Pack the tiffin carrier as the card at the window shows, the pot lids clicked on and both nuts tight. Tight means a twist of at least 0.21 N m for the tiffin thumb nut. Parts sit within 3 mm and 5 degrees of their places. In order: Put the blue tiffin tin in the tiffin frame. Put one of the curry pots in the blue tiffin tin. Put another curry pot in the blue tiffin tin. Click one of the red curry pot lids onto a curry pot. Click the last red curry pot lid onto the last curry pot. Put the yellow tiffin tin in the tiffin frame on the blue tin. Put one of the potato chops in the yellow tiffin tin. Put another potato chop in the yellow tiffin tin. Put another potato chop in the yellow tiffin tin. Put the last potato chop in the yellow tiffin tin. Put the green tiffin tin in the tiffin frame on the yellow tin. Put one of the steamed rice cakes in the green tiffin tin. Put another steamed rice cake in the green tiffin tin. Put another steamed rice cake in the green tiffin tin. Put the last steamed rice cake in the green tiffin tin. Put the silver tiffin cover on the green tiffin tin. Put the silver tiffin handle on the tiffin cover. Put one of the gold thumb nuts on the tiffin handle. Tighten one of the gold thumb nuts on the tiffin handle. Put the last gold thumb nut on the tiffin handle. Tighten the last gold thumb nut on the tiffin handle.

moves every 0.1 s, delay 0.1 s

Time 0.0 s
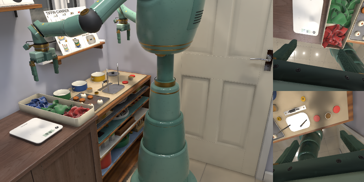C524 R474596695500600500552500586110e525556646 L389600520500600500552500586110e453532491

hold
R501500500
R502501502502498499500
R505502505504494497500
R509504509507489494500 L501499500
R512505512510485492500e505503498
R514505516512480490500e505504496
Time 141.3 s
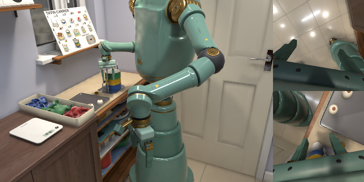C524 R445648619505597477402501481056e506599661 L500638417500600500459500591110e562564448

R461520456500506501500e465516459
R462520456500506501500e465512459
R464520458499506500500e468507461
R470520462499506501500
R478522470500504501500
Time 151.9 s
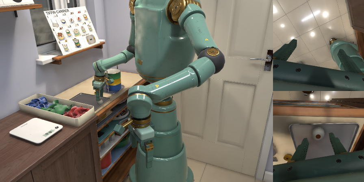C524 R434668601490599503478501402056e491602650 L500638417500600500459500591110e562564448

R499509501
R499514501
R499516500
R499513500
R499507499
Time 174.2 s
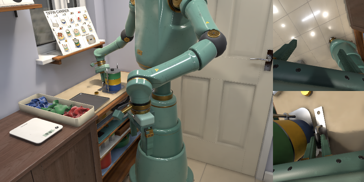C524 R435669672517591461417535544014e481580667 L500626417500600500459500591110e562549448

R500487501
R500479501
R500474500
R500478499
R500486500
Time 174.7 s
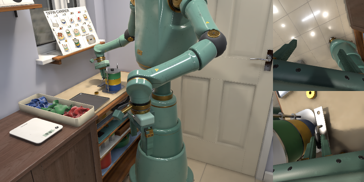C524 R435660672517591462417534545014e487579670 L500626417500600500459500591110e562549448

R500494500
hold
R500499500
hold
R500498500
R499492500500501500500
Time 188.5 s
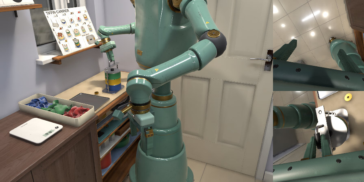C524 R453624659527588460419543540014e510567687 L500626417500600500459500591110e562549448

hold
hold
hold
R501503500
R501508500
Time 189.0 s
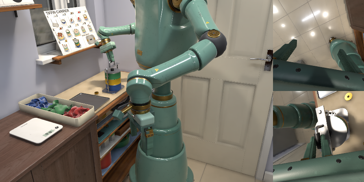C524 R453625659527588460419543540014e509567687 L500626417500600500459500591110e562549448

R500510499
R499508500
R500504500
R500501500500500500526
hold
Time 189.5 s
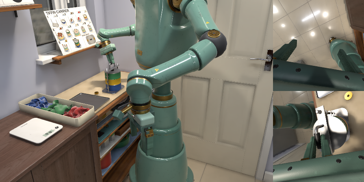C524 R453628659527587460419543540014e509569686 L500626417500600500459500591110e562549448

hold
hold
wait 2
R499494503
R496488508501499500500
R494486520503494502500e494491508
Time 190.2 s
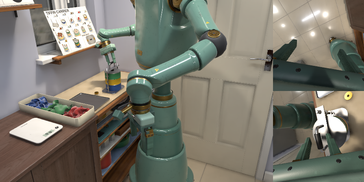C524 R452627660527588460419543540040e508567687 L500626417500600500459500591110e562549448

R492490531505489504510
R491501537507485506500
R490514538508482507500
R489528535509480509500e494522481
R489537531509480510500e495529472
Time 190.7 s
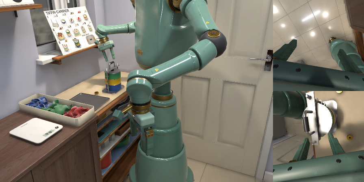C524 R447628677526593476408532522050e504569686 L500626417500600500459500591110e562549448

R488541526508480510500
R487541524507481510500
R486542524507481511500
R486543524506481511500
R488543521505482511500
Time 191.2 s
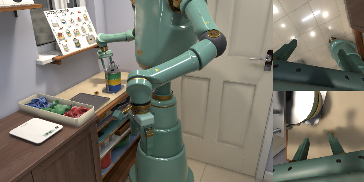C524 R440649690514599493401514491050e500578675 L500626417500600500459500591110e562549448

R491543517505484511500
R493538512504488509500
R494532507503492506500
R496522503
R499514501501499502500
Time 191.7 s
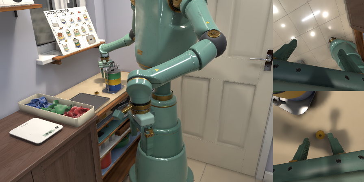C524 R435668696502600500405502470050e494580672 L501626417500600500459500591110e562549448

R500507500
hold
hold
hold
R499505502
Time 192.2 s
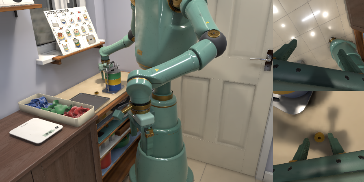C524 R435671696500600500405500470050e493580672 L501626417500600500459500591110e562549448

R498511504
R497512504
R499510502
R500506500
hold
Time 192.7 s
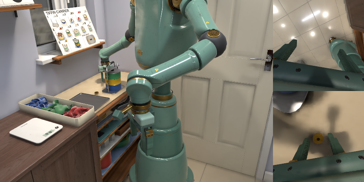C524 R434675698500600500405500470050e488580670 L500626417500600500459500591110e562549448

R500500500
R500500500500500500472
R500500500
hold
hold
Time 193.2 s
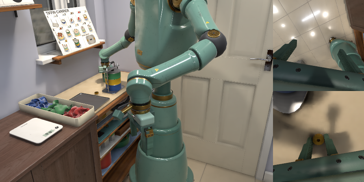C524 R434676698500600500405500470029e488580670 L500626417500600500459500591110e562549448

R500499500
R500493501
R500486502500500500504
R501479501
R501476500
R500479500
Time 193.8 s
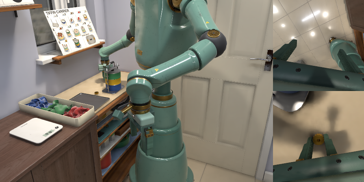C524 R434670698500600501405500470029e494579673 L500626417500600500459500591110e562549448

R500486500
R500493499e504501499
hold
hold
hold
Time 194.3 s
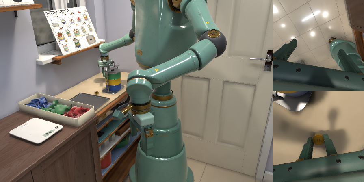C524 R434665698500600500405500470029e496579673 L500626417500600500459500591110e562549448

R504493497500503500500
R508484493500507500500
R515471487500513500500
R520459482499518500500
R523451479499522500500e540498498
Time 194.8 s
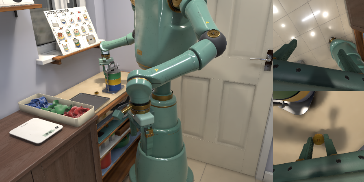C524 R439656694500600501401500483029e508579674 L500626417500600500459500591110e562549448

R524447477499524499500e536497497
R525446476499524499500e533494498
R526448476499524499500e531490501
R525455478499522499500e526488503
R522463481499519499500e521487505
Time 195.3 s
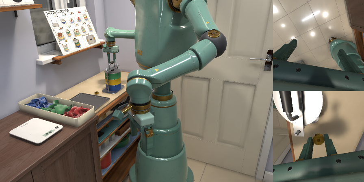C524 R452629683499600501403499525029e526575674 L500626417500600500459500591110e562549448

R518475484499516499500e516489504
R514486488499512499500e512493502
R508498492499507499500e507499498
R504505496500504499500
R501505499
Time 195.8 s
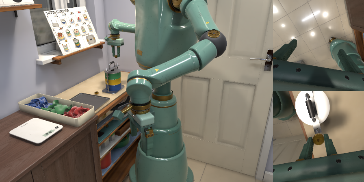C524 R459620676500600500411500545029e531572674 L501626417500600500459500591110e562549448

hold
hold
hold
R500508501
R500516501
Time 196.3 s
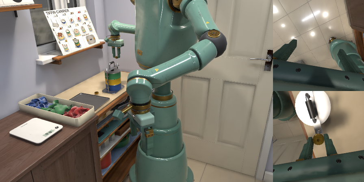C524 R459622677501600500411501546029e531573674 L501626417500600500459500591110e562549448

R501521500
R501520499e501510485
R501515499
R500509499
R500505500
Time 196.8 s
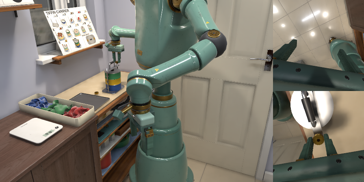C524 R459631676501600500411500546029e531577668 L500626417500600500459500591110e562549448

R500502500
hold
hold
R501502500
R501505500
R500506499
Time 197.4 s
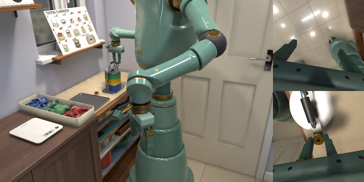C524 R460632676501600500411500546029e531577668 L500626417500600500459500591110e562549448

R500504500
R500503500
R500503500499504500500
R500503500499523500500e498508488
R499503500500545500500
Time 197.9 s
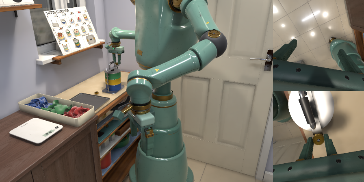C524 R459633676500600500418500557029e531579666 L501626417500600500459500591110e562549448

R499503500500557500500e493516474
R499503500500560500500
R500503500500560500500e490516470
R500503500500560500500
R500503500500559500500e486515467
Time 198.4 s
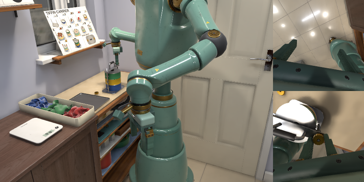C524 R460633676500600500497500600029e528585655 L501626417500600500459500591110e562549448

R500503500500560500500
R500503500500560500500
R500503501500559501500
R500503500500559501500
R501503500500560500500e483505478
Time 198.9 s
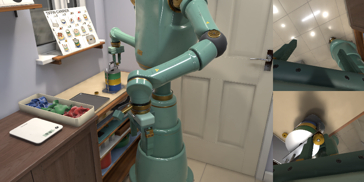C524 R460633676499600500585500552029e520591638 L501626417500600500459500591110e562549448

R501503500499560500500e494502492
R501503500499560500500e502500501
R501503500500560500500e504499503
R501503500500555500500e501500500
R501503500500536500500
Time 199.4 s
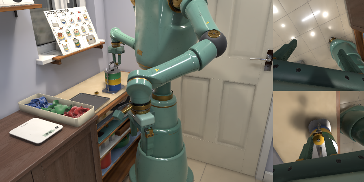C524 R460633676499600500582501443029e516593633 L501626417500600500459500591110e562549448

R501503500500515500500e500500499
hold
hold
R501503500499501500515
R501503500499501500506
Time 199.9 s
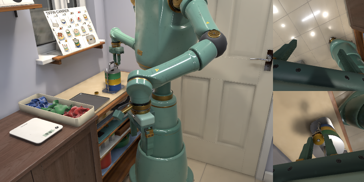C524 R460633676499600500574501433032e516593633 L501626417500600500459500591110e562549448

R500501501500496500500
R500499501501476500500
R500499500500455500500
R500499500500444500500
R501499500500441500500
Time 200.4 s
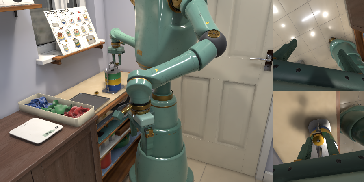C524 R460634676500600500595500469035e520592638 L500626417500600500459500591110e562549448

R501499500500441500500
R500499500499441500500
R499499500499441500500
R500499500499442500500
R500499500500442500500e509485526
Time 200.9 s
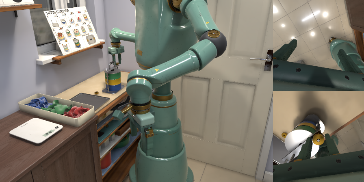C524 R460634676500600500565500576035e530583658 L500626417500600500459500591110e562549448

R500499501500441500500
R500499500499441500500e506485522
R501500500499441500500
R501500501500442500500e504486519
R500500501500441500500
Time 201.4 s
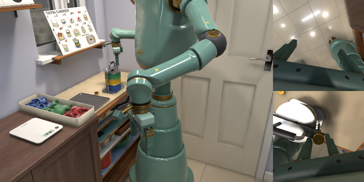C524 R460634676501600500475500597035e532576668 L500626417500600500459500591110e562549448

R500500500500441500500e501486519
R500500501500441500500
R500500500499441500500e499485517
R499499500499442500500
R499500500500441500500e497486515
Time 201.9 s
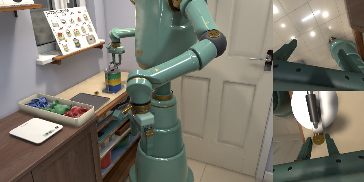C524 R460634676501600500403501526035e531569679 L500626417500600500459500591110e562549448

R499500500500441501500
R500499500500441500500e497487514
R500499500500441500500
R500499500499441500500
R501500500499445500500e495486512
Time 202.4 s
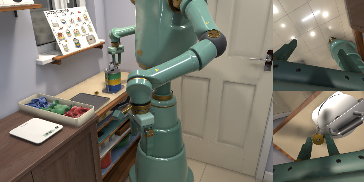C524 R459634676500600501431501428035e529561687 L500626417500600500459500591110e562549448

R500500500500465500500
R500500500500486501487
hold
hold
hold
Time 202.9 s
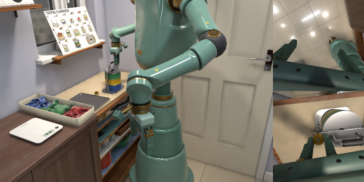C524 R459634676500600500467500406027e528557690 L500626417500600500459500591110e562549448

R500500500500505500500
R500500500500523500500
R500500500500544500500e504511490
R500500500500555500500
R500500500500556500500e505516485
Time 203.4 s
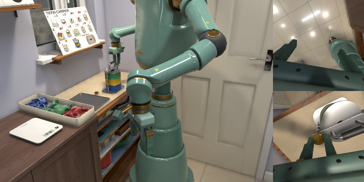C524 R459634676500600501431500428027e528559688 L500626417500600500459500591110e562549448

R501499500500556500500
R501499500500557500500e505515484
R500499500500557500500
R500499500500557500500e502515484
R500500500500557500500
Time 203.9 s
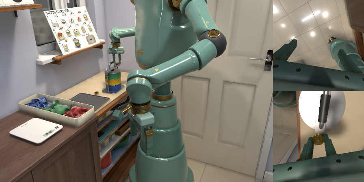C524 R460634676501600500405500531027e531568679 L500626417500600500459500591110e562549448

R500500500500557500500e501515482
R500500500500556500500
R500499500500556500500e499515480
R499499500500557500500
R499499500500557500500
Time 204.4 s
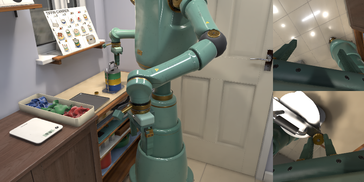C524 R460634676501600500467500595027e532574671 L500626417500600500459500591110e562549448

R499499500500557501500e496515479
R499499500500557501500
R499499501500556500500e493515475
R499499501500556500500
R499499501501557500500
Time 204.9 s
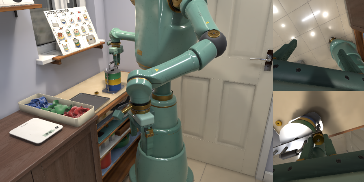C524 R460634676501600499564500577027e530582660 L500626417500600500459500591110e562549448

R499500501501557500500
R499500501500557501500e486514470
R499500501501556501500
R500500501501557500500
R500500501500553500500
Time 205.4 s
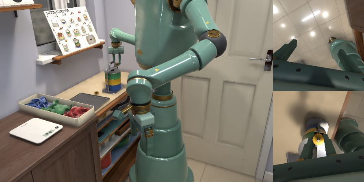C524 R460634676500600500599500486027e524589645 L500626417500600500459500591110e562549448

R500500501500534500500
hold
R500500501500502500500
hold
R500500501500500500515
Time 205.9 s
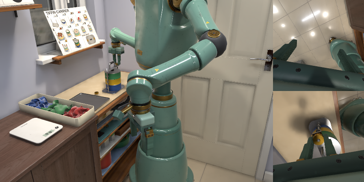C524 R460634676500600500585500447027e519592637 L501626417500600500459500591110e562549448

R500500501500500500508
R500500500500496500500
R500500499500476500500
R500499499500455500500
R500499500500444500500
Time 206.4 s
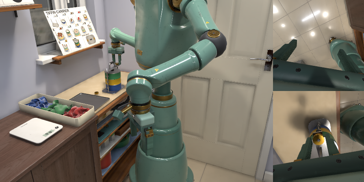C524 R460634676500600500595500467035e520591639 L500626417500600500459500591110e562549448

R500500500500442501500
R501500500500442501500
R501499500500441500500
R500499500499442500500e510486529
R500500501499442500500
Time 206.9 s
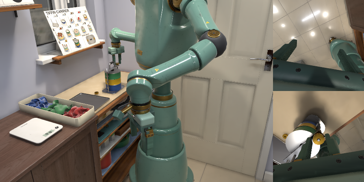C524 R460634676500600500575500566035e529584655 L501626417500600500459500591110e562549448

R501500501500442500500
R501500501500441500500e505485522
R500500500500441500500
R500500500500442500500e502485520
R500499501500442500500
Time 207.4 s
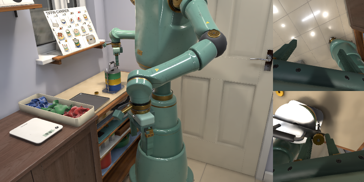C524 R460634676500600500469500595035e532575671 L500626417500600500459500591110e562549448

R500499501499441500500e500485519
R500499501499442500500
R500500500500442500500e499486517
R500500500500442500500
R500500499500441500500e498486516
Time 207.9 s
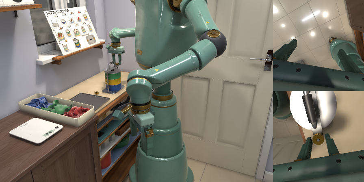C524 R460634676501600500405501531035e531568679 L500626417500600500459500591110e562549448

R499499500500441501500
R499499500500442501500e497486514
R500500500500442500500
R500500500500441500500e494487513
R500500500499441500500
